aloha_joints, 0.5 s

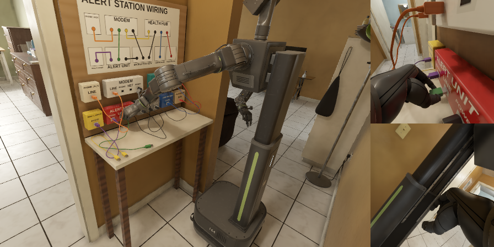R joints 39 57 -114 117 -59 45 63, 52 -118 857, -45 35 -82, -57 60 56, 17, tips 13 19 105, 12 60 106, 5 37 63, -8 34 55, -18 33 50. L joints 57 64 -91 88 18 -67 163, 541 491 911, 60 6 -80, 8 -100 -2, 4, tips 12 -27 105, 13 -50 106, 5 -38 52, -9 -36 47, -18 -35 43. Torso joints 829. Base. Camera -367 1019 1386, 58 -69 -44, -74 -67 7
[0.988, 1.123, -1.586, 1.542, 0.313, -1.177, 2.844, 0.05, 0.012, -0.027, 0.105, 0.013, -0.050, 0.106, 0.005, -0.038, 0.052, -0.009, -0.036, 0.047, -0.018, -0.035, 0.043, 0.685, 0.993, -1.983, 2.035, -1.029, 0.787, 1.106, 0.21, 0.013, 0.019, 0.105, 0.012, 0.060, 0.106, 0.005, 0.037, 0.063, -0.008, 0.034, 0.055, -0.018, 0.033, 0.050, 0.829, 0.000, 0.000, 0.000]

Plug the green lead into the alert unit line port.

[0.996, 1.087, -1.575, 1.504, 0.337, -1.208, 2.841, 0.00, 0.014, -0.048, 0.097, 0.017, -0.028, 0.096, 0.005, -0.038, 0.052, -0.009, -0.036, 0.047, -0.018, -0.035, 0.043, 0.685, 0.992, -1.981, 2.032, -1.025, 0.790, 1.102, 0.20, 0.013, 0.019, 0.105, 0.012, 0.060, 0.106, 0.005, 0.036, 0.062, -0.008, 0.034, 0.055, -0.018, 0.033, 0.050, 0.829, 0.000, 0.000, 0.000]
